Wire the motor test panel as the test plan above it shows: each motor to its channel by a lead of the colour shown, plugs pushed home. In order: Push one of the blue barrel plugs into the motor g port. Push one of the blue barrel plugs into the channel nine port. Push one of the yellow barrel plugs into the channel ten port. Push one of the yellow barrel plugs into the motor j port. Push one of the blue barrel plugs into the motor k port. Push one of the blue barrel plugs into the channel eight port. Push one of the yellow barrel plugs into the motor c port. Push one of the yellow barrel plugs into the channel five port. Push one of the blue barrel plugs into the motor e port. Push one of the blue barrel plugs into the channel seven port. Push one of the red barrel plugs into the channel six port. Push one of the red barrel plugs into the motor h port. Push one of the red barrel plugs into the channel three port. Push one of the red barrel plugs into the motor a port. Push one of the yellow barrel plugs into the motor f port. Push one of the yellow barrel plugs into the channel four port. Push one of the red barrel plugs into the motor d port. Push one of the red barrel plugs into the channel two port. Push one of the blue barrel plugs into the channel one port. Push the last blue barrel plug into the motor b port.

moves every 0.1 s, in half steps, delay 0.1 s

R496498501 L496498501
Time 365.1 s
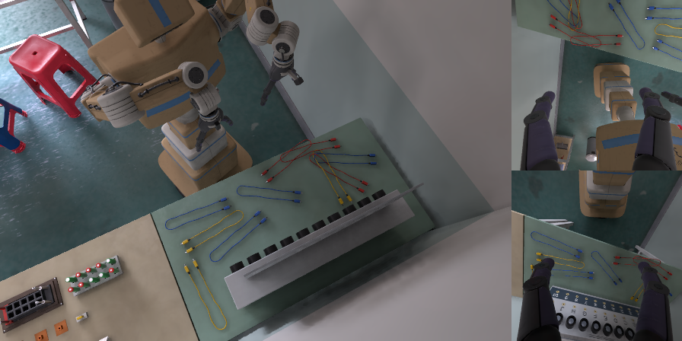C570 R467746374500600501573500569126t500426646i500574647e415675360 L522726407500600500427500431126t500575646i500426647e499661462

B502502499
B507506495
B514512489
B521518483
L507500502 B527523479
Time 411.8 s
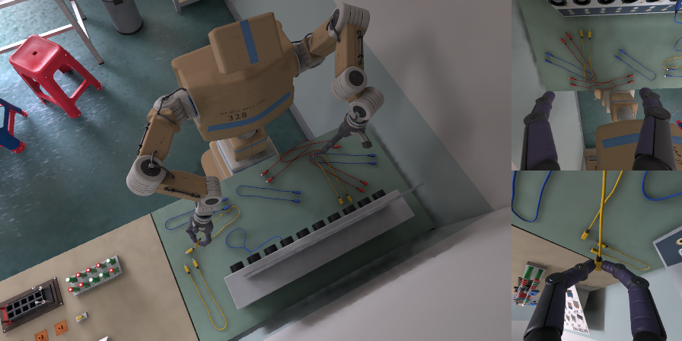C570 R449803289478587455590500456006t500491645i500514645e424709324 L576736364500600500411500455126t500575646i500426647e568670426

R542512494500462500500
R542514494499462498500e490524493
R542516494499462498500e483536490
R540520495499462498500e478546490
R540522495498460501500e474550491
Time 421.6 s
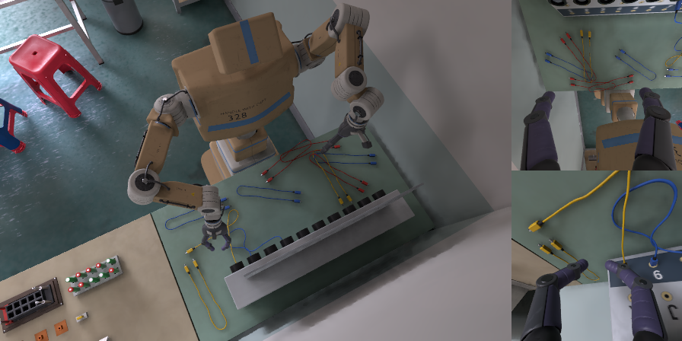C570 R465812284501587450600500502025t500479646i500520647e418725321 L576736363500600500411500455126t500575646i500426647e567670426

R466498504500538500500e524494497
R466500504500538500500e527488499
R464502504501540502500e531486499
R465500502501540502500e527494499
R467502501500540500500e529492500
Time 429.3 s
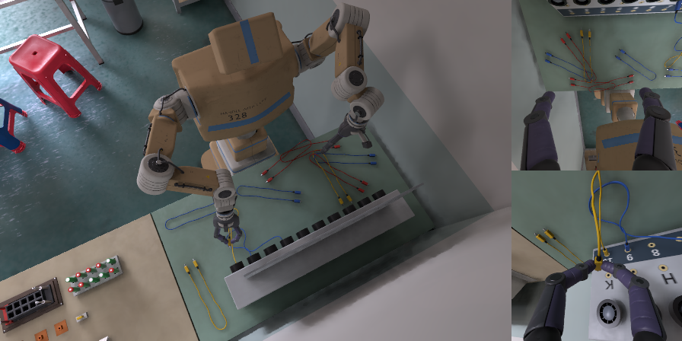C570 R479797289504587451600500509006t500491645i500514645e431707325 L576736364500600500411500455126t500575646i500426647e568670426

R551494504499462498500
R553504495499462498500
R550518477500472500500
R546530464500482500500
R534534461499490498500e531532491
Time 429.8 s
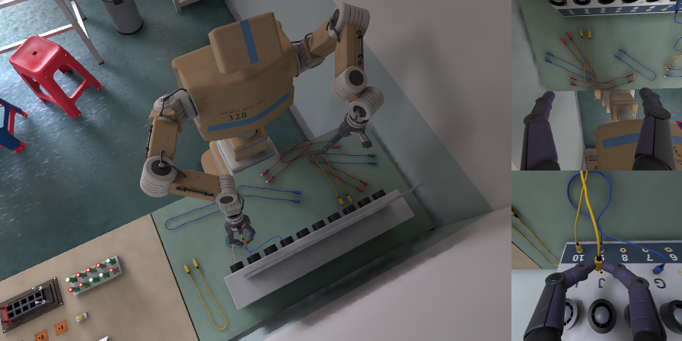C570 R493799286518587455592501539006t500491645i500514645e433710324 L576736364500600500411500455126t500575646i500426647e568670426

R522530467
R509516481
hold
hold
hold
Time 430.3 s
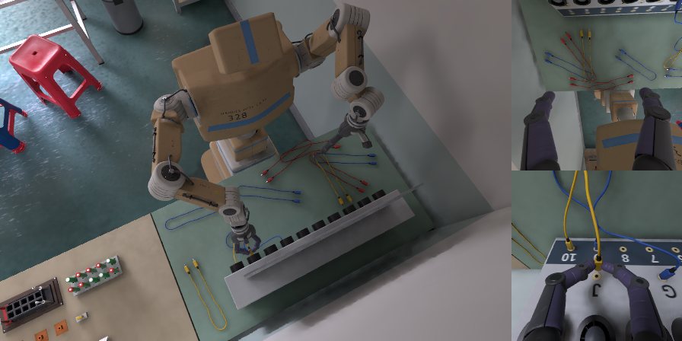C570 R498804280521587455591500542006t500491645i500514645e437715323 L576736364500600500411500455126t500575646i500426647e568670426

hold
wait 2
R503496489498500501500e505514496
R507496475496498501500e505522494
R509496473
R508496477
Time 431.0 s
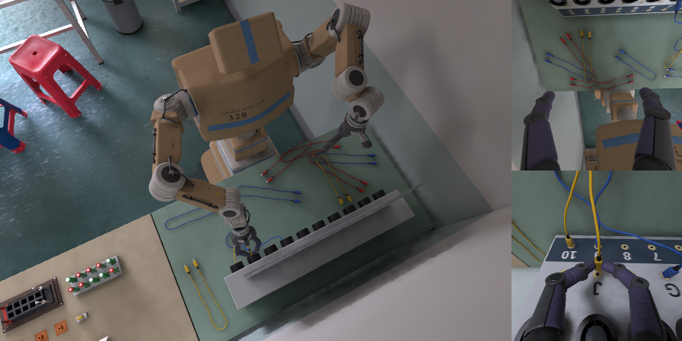C570 R499804278521587454591501542006t500491645i500514645e438717322 L576736364500600500411500455126t500575646i500426647e568670426

R509498481
R508500483
R507498481
R507498479
R505500482
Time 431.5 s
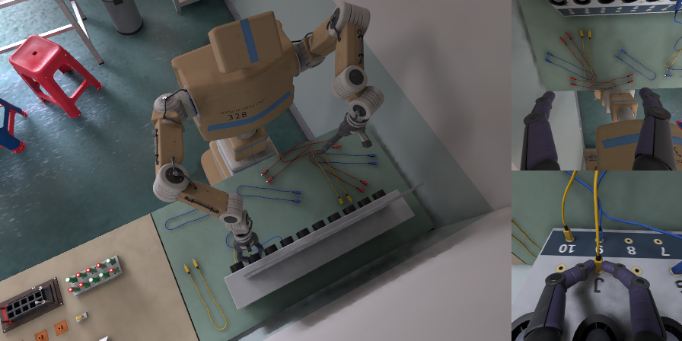C570 R500805273521587454590501543006t500491645i500513644e440719322 L576736364500600500411500455126t500575646i500426647e568670426

hold
R500498492
R499498496
R497498497
hold
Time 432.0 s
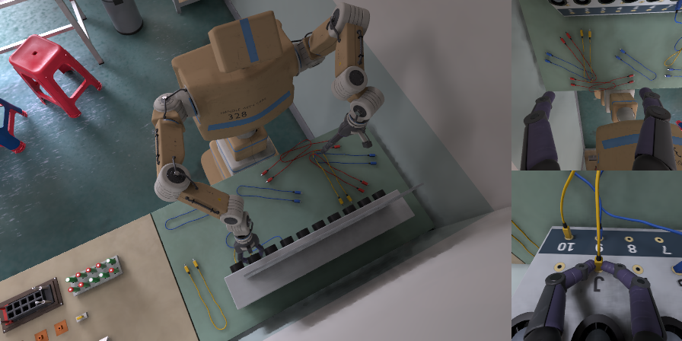C570 R501805272521587455590501543006t500491645i500514644e441720322 L576736364500600500411500455126t500575646i500426647e568670425

hold
Rt500512494i500482492
Rt500504498i500494498
Rt500499500i500501500
Rt500497500i500503500
Rt500495500i500503500
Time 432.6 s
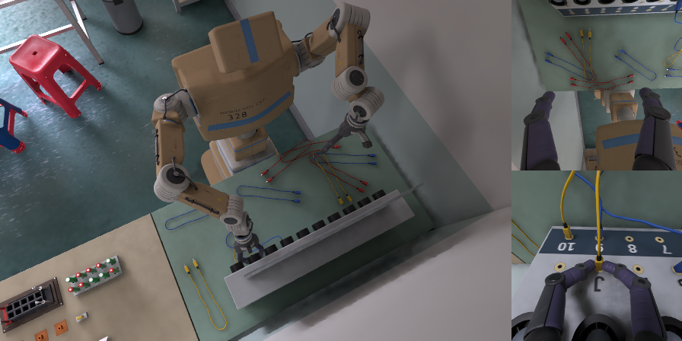C570 R501805272521586454591501543008t500491645i500515644e440720322 L576736364500600500411500455126t500575646i500426647e568670426

hold
hold
hold
hold
hold
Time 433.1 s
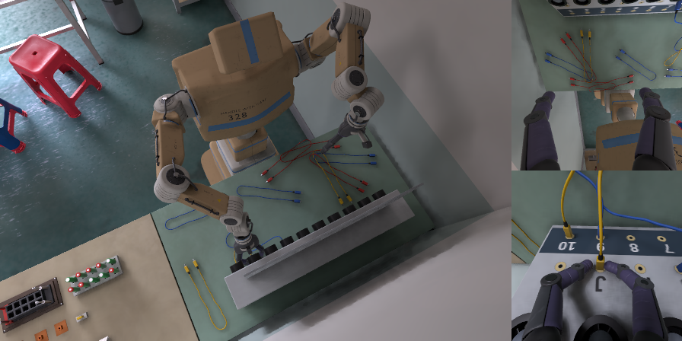C570 R501805271521586454591501542017t500486645i500519644e440720322 L576736364500600500411500455126t500575646i500426647e568669426

R499494504
R494480514
R486466529
R476458553t500499500
R466456570500496500500t500495501i500499501
R462470571500484500500t500494501i500500502e444472508
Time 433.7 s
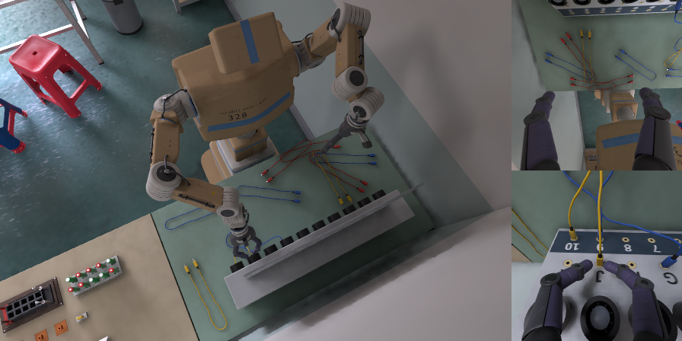C570 R497798279521586454590501543017t500485645i500519644e435715322 L576736364500600500411500455126t500575646i500426647e568669426

R463484565502474499500i500501502
R467498553502468501500
R474504547502464501500
R479508542502462501500t500499500i500501500
R480508539500462500500
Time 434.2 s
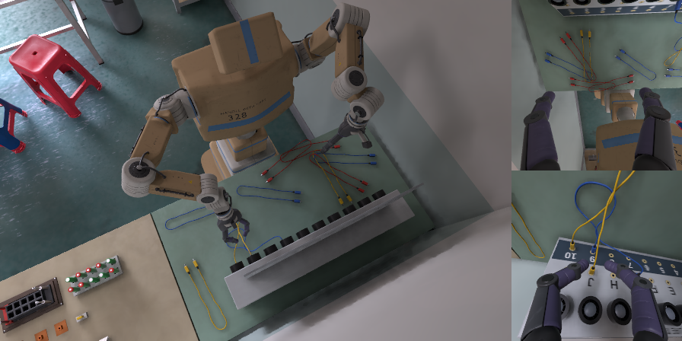C570 R488796294532586461576501565023t500480646i500520646e418712324 L576736364500600500411500455126t500575646i500426647e568670426

R480508539500462500500
R478510540502462499500
R478510538502462501500
R479512535501464502500
R481514535500464500500
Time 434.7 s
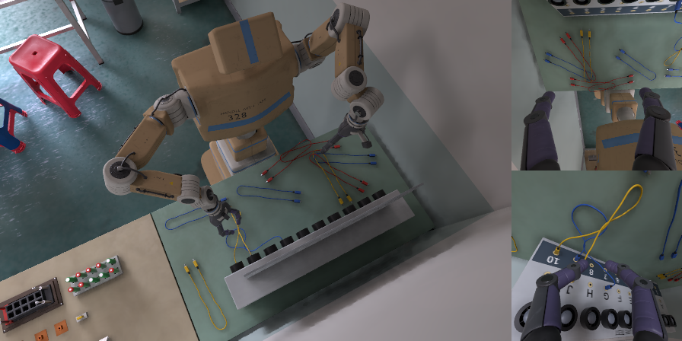C570 R483799303543587475550501587025t500479646i500520646e403717327 L576736364500600500411500455126t500575646i500426647e568670426

R481516535500462500500
R480516537502462499500
R480516539502464499500
R480516539500462500500
R481518537501462502500
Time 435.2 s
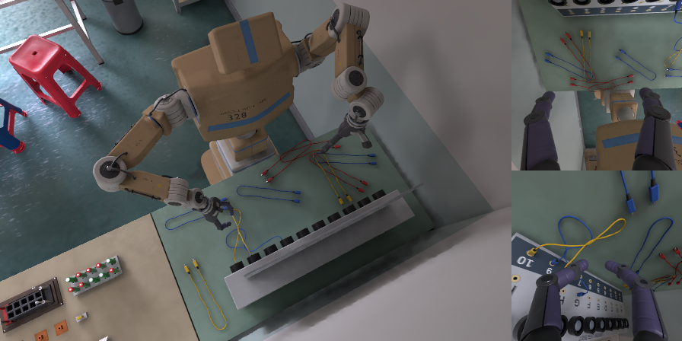C570 R477805313549587491518500598025t500479646i500520646e393722330 L576736363500600500411500455126t500575646i500426647e568670426

R481520537501462502500
R481522537500464500500e489522505
R481522537500464500500e488526503
R480522537500464500500
R481526535500464500500
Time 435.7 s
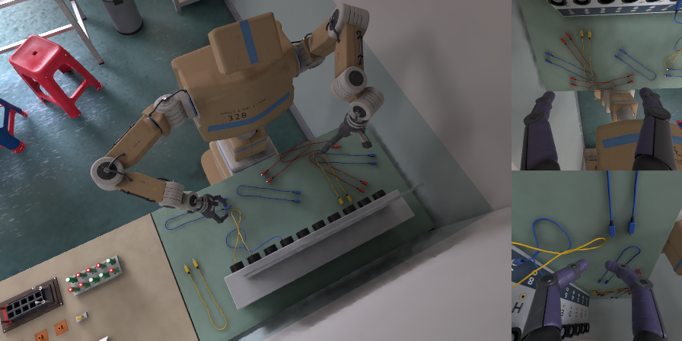C570 R472811322549587508484501599025t500479646i500520646e389728332 L576736363500600500411500455126t500575646i500426647e568670426

R483534534501464502500
R488538524501476502500
R496538514500490500500
R498524507500496500500
hold
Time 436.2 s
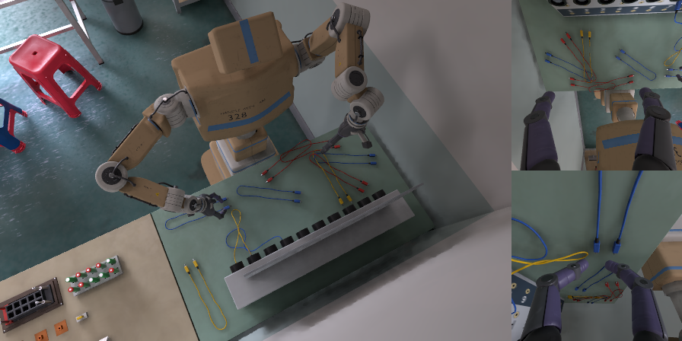C570 R469821329546587518463500593025t500479646i500520646e390732331 L576736363500600500411500455126t500575646i500426647e568670426

hold
hold
R507520504500502500500
R514542506t500506499i500492498
R514546506500502500500t500502500i500498500
R508540506t500508497i500488496
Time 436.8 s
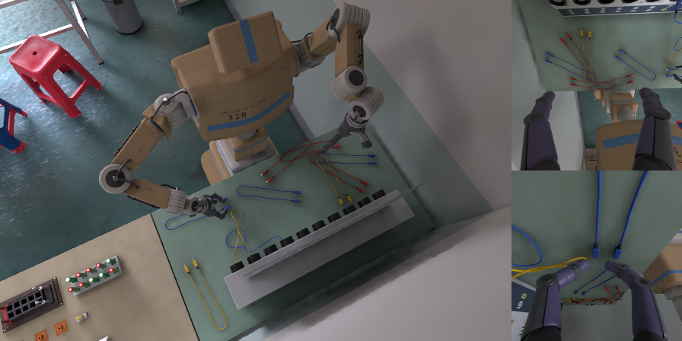C570 R470826329546587519463499593023t500480646i500519646e392734329 L576736364500600500411500455126t500575646i500426647e568670426

R504524505t500498501i500502501
Rt500498501
hold
Rt500496502
Rt500496502i500502501
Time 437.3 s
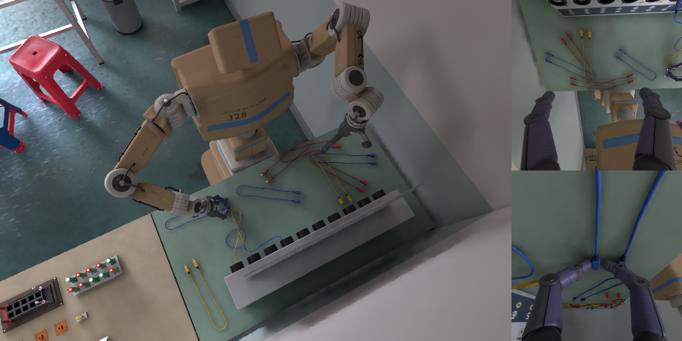C570 R471832330546587519463500593017t500484645i500517646e394738328 L576736364500600500411500455126t500575646i500426647e568670426

Rt500502502i500497501
Rt500503501
Rt500504500i500495500
Rt500506500i500494500
Ri500494500
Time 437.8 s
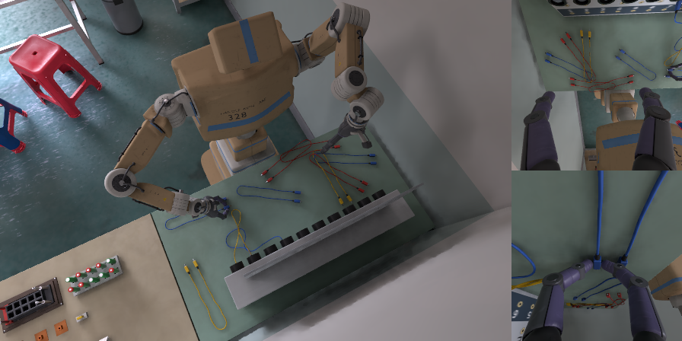C570 R471831329546587518463500593012t500486646i500514647e394738328 L576736363500600500411500455126t500575646i500426647e568670426

Rt500501500i500499500
Rt500510494i500484492
R501498504t500521488i500470482
Rt500528483i500461474
R501494502t500524486i500465478
R501492502t500518491i500473485
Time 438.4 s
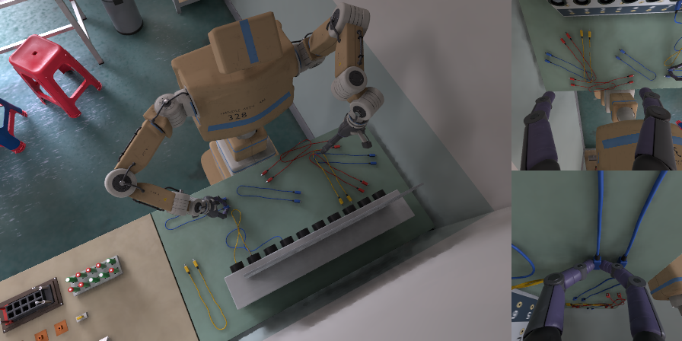C570 R471831329546587518463500593006t500489645i500511646e394738328 L576736363500600500411500455126t500575646i500426647e568670426

R501482502t500511495i500482491
R501468502i500482492
R501452502
R502442501
R501448502t500513494i500480490
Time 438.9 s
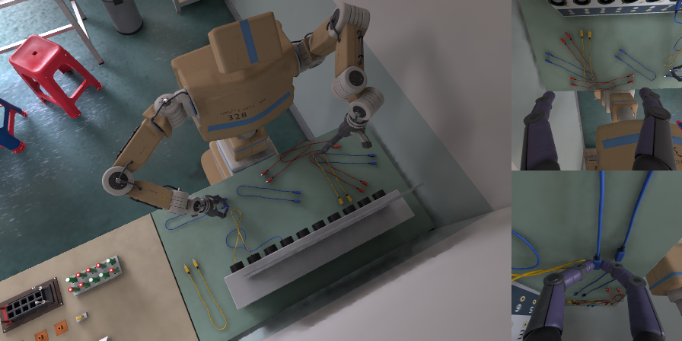C570 R471825329546587518463500593006t500489645i500512646e392735329 L576736363500600500411500455126t500575646i500426647e568670426

R498462501500500500500t500516492i500476487
R500478500t500515493i500477488
Rt500512495i500482491
hold
hold
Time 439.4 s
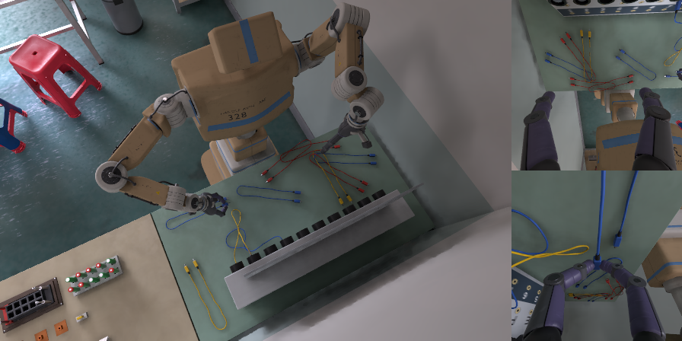C570 R471817329546587518464500593006t500489645i500511646e390731331 L576736363500600500411500455126t500575646i500426647e568670426

hold
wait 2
Rt500518491i500480487
Rt500520490
hold
Rt500518491
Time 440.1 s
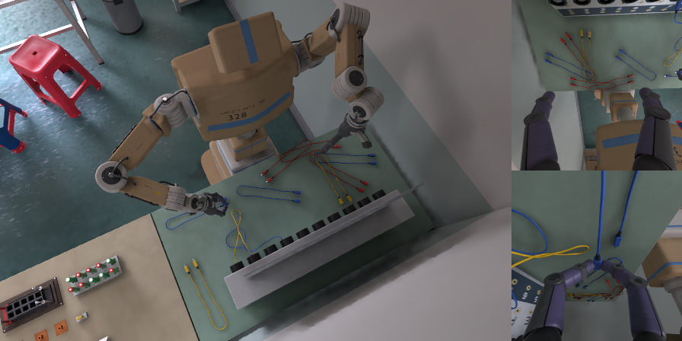C570 R471817329546587518463500593006t500490645i500513645e390731330 L576736363500600500411500455126t500575646i500426647e568670426

Rt500516492i500477487
Ri500476487
hold
hold
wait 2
R501474504
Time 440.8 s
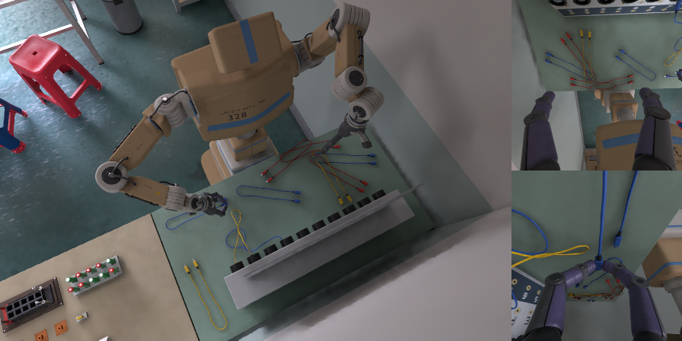C570 R471817329546587518463500593006t500491645i500514645e390731330 L576736363500600500411500455126t500575646i500426647e568670426

R503452503498502501500
R503436497500510500500
R506432486500518500500
R505444474500526500500
R505466467500532500500
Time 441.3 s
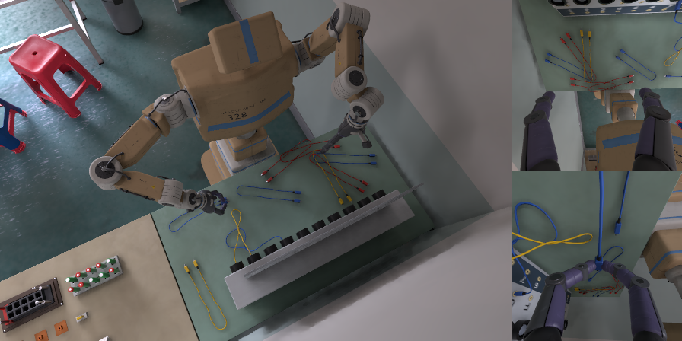C570 R471806327547587514470501595006t500491645i500514645e387727333 L576736364500600500411500455126t500575646i500426647e568670426

R506480463500536500500
R505488461501536502500e505490496
R504490463500538500500e508490498
R505490465500536500500
R505490467498536501500
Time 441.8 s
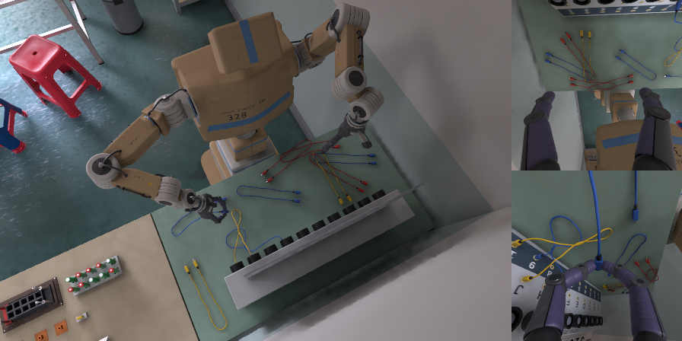C570 R473801317549587499502500600006t500491645i500514645e387725333 L576736363500600500411500455126t500575646i500426647e568670426

R507492467498538501500
R506490465500536500500
R506488463500536500500
R504488463498536501500
R505488465498538501500
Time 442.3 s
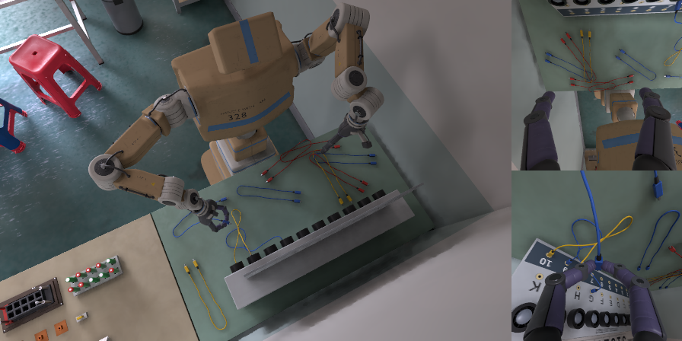C570 R474799306546587483535499594006t500491645i500514645e390724332 L576736363500600500411500455126t500575646i500426647e568670426

R505488467498536501500
R506490465500536500500
R506492465500536500500
R505492467499538502500e543480483
R506492465498538501500
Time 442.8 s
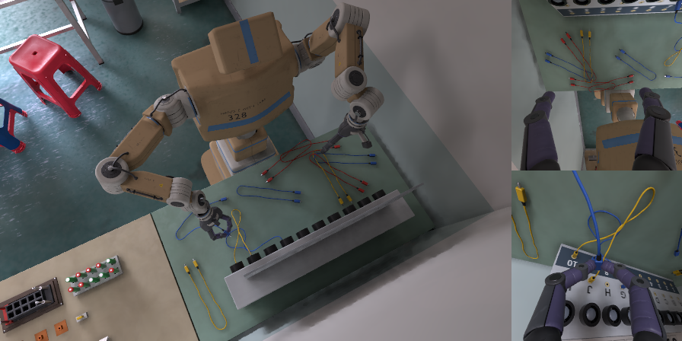C570 R475797295538587469564499577006t500491645i500514645e397721328 L576736363500600500411500455126t500575646i500426647e568670426

R507492460498538501500
R510498455500536500500
R513504451500534500500
R518518447498524501500
R522528448498514501500
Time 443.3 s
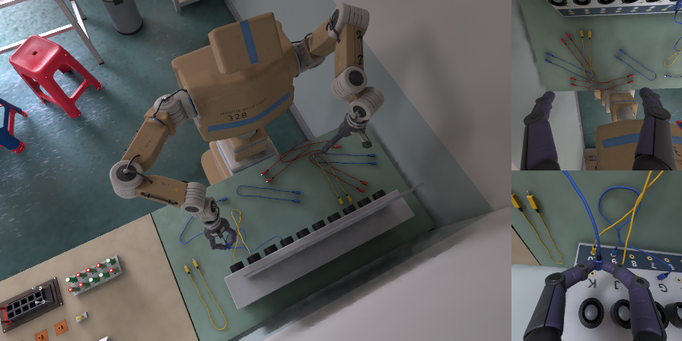C570 R477797283525587458586500551006t500491645i500514645e409719324 L576736363500600500411500455126t500575646i500426647e567670426

R521530457
R517526466498502501500
R510514483
hold
R501496502
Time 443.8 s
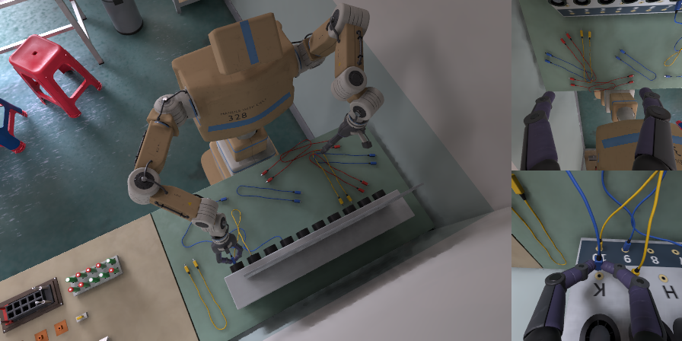C570 R482804272522587456589500545006t500491645i500514645e419723321 L576736363500600500411500455126t500575646i500426647e567670426

hold
hold
hold
hold
R510496493502500499500
R519494480504498501500
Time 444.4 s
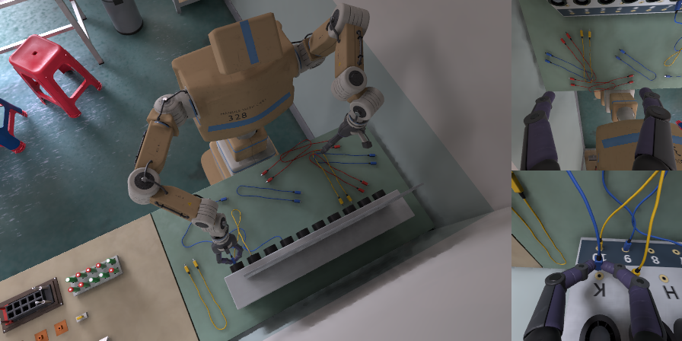C570 R482804272522587456589500545006t500491645i500514645e419723321 L576736364500600500411500455126t500575646i500426647e567670426

R521494477
R515496481
R512498484e527498499
R511500487
R512498484
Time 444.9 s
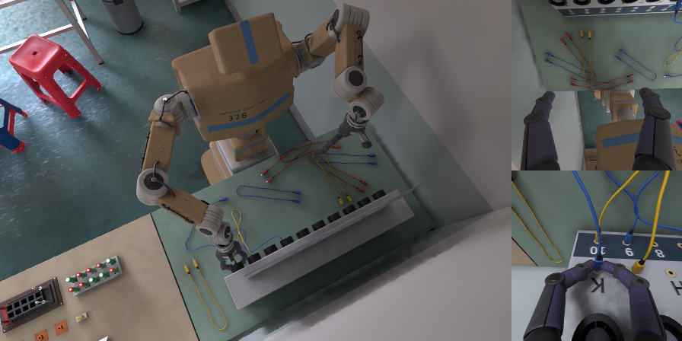C570 R486804266522588458589500546006t500491645i500513644e425723320 L576736364500600500411500455126t500575646i500426647e567670426

R512500484
R511500487
hold
R505498496
R504498501
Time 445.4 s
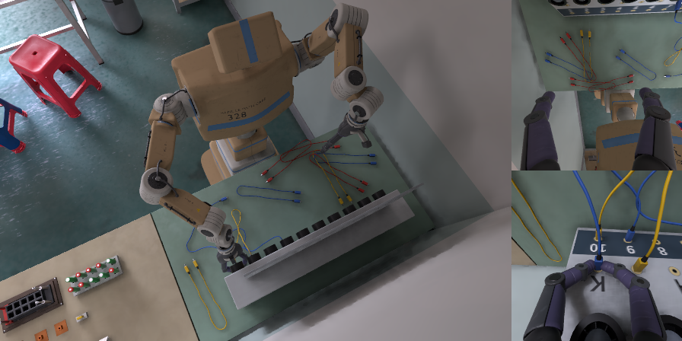C570 R487805265521588458589500546006t500491645i500513644e428724320 L576736364500600500411500455126t500575646i500426647e567670425

hold
hold
hold
Rt500508496i500488495
Rt500501500i500499500
Rt500498500i500502500
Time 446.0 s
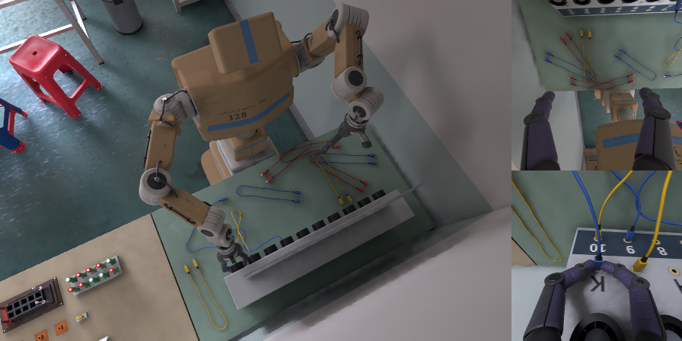C570 R487805265522588458589500546007t500490645i500513644e427724320 L576736364500600500411500455126t500575646i500426647e567670425

Rt500496500i500504500
Ri500504500
Ri500503500
Ri500499500
Rt500499500
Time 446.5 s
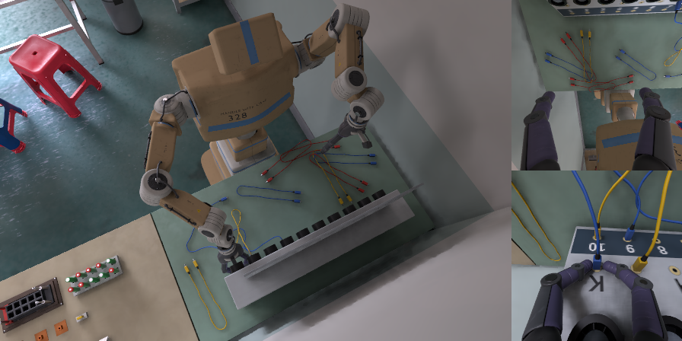C570 R487805264522588458589500546015t500486645i500517644e428724320 L576736363500600500411500455126t500575646i500426647e567670426

hold
hold
R496486509t500496500i500500501
R490470522t500495501i500503502
R479458543i500504502
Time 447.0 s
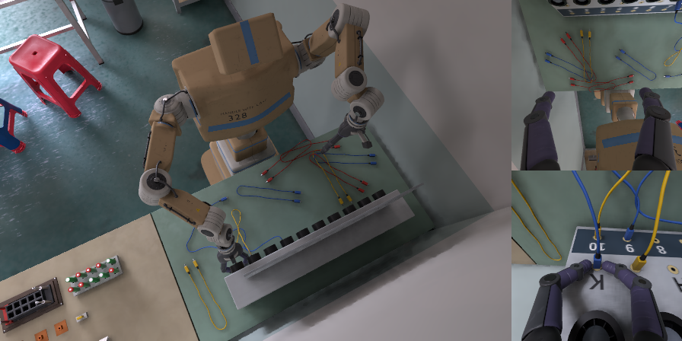C570 R487803265522588458589500546016t500483645i500516644e427723320 L576736363500600500411500455126t500575646i500426647e567670426

R469452567500498500500t500497501
R465460581500490500500
R470476584500478500500
R477496573502468501500i500501500
R483508565502462501500i500501501e450504514
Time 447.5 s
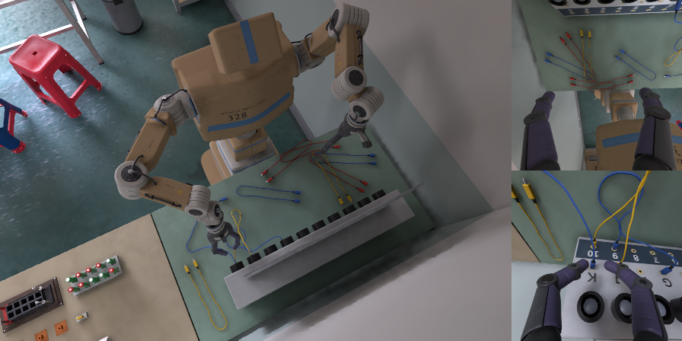C570 R479795283527587459583500555023t500479646i500519646e412718324 L576736364500600500411500455126t500575646i500426647e567670426

R487514556502462499500
R488514553502462499500
R486514554502462499500
R488512553499462498500
R490512551499462498500
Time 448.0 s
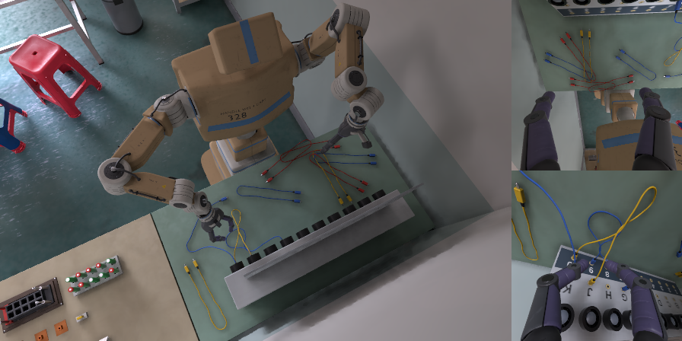C570 R475799297539588472559500581024t500479646i500520647e398721328 L576736363500600500411500455126t500575646i500426647e568670426

R491512548500462500500
R491512548500462500500
R492514550502462499500
R492514550502462499500
R489514549500462500500
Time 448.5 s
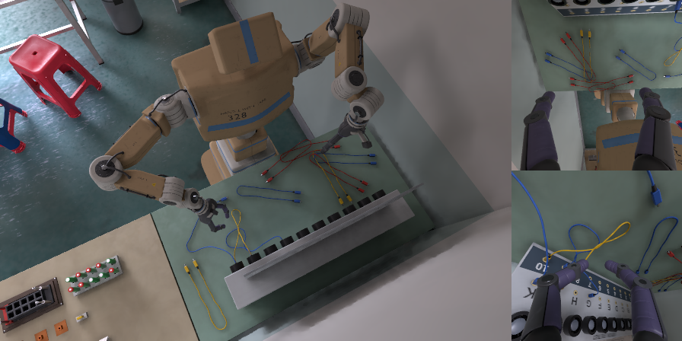C570 R473803310547587487528500596024t500479646i500520647e389726332 L576736364500600500411500455126t500575646i500426647e568670426

R489516549500462500500
R491516548500462500500
R491516548499462498500e495504506
R489516549501462498500
R488518551502462499500
